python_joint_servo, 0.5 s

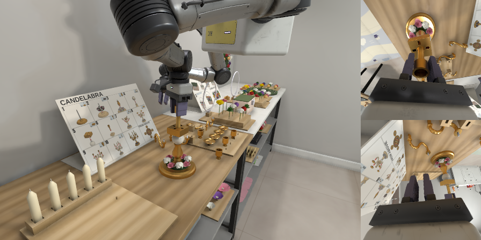R joints -38 23 12 140 52 -79 -49, 222 -255 201, 28 49 -82, -86 50 0, 15. L joints 79 13 -118 132 60 -76 -43, 240 22 239, 0 0 -100, 19 -98 0, 30. Torso joints 535. Base. Camera 484 715 473, -32 -88 -34, -94 33 2
right.servo_j([-0.671, 0.400, 0.203, 2.441, 0.908, -1.370, -0.861])
right.gripper.move(0.015)
left.servo_j([1.377, 0.221, -2.067, 2.308, 1.052, -1.322, -0.746])
left.gripper.move(0.030)
torso.move(0.535)
base.move(0.000, 0.000, 0.000)

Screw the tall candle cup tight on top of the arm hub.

left.servo_j([1.513, 0.138, -2.187, 2.307, 1.074, -1.166, -1.450])
left.gripper.move(0.025)
